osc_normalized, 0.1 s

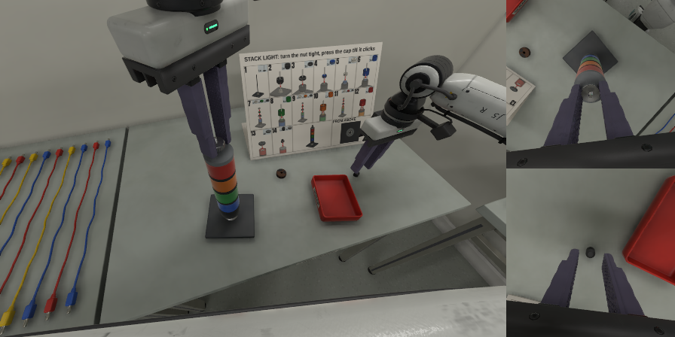R 465 -351 46, 0 0 -100, -26 97 1, 34. L 364 31 272, 0 0 -100, -80 60 0, 25. Base. Head -5 52. Camera 145 -7 481, 61 -5 -79, -9 -100 0

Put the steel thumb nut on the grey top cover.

[0.000, 0.000, 0.000, 0.000, 0.000, 0.000, 0.47, 0.000, 0.000, 0.000, 0.000, 0.000, -0.097, 0.69, 0.000, 0.000, 0.000, 0.000, 0.000]
